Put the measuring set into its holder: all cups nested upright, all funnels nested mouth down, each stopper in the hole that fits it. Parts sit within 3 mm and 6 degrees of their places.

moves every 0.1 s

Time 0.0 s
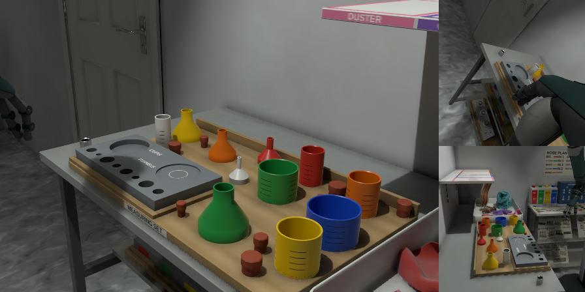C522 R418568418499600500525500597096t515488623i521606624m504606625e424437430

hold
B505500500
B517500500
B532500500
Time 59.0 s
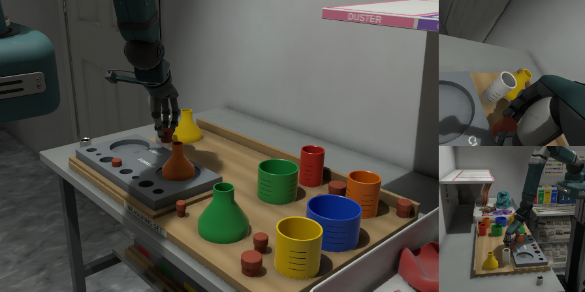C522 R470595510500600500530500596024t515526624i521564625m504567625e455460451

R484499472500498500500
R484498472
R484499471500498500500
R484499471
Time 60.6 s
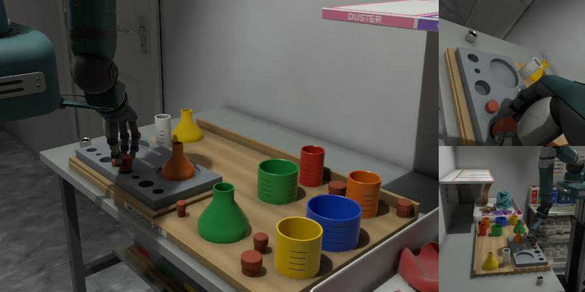C522 R453597477500600501523499597024t516526624i521564626m504567625e450456450

R500500500
hold
R500501500
R501501500
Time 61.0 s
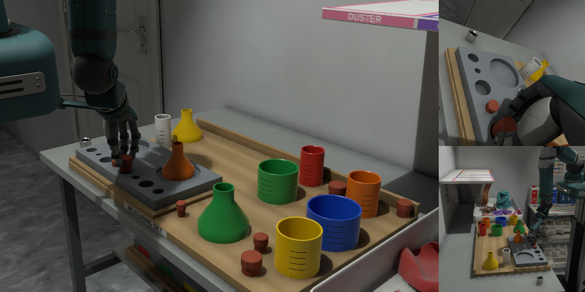C522 R453598477500600501523499597024t515526625i522563625m504566625e450457450

R501502501
R500503500t501509498
R500503500
R500503500
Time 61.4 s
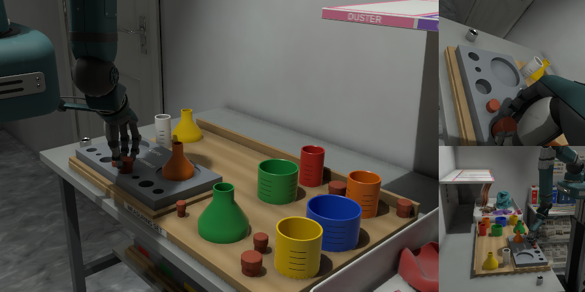C522 R453599478501600501523499597024t515526625i522563625m504566625e450458451

R500503499i499493498
R500504499t501510498
R500504500
R500504500
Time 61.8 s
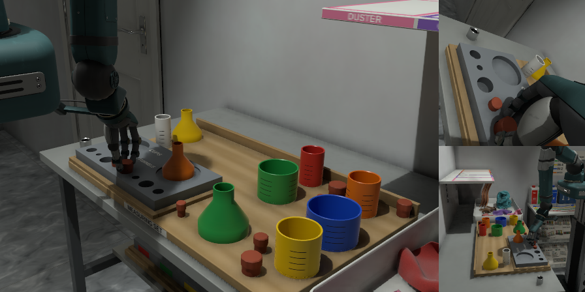C522 R453600477500600501523499597024t515526625i521563625m504566625e450459452

R500504500m501497499
R500504500
R500503500
R500503500
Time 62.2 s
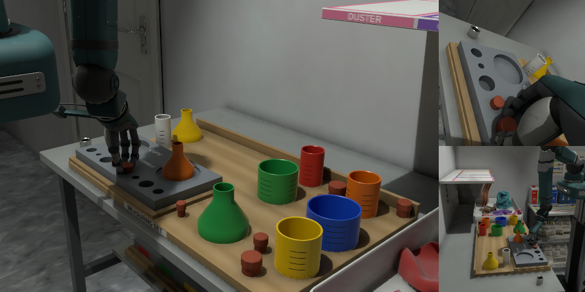C522 R453602477500600501523499597024t515526625i521563625m504566625e451461452

hold
R501501500
R501501500
hold
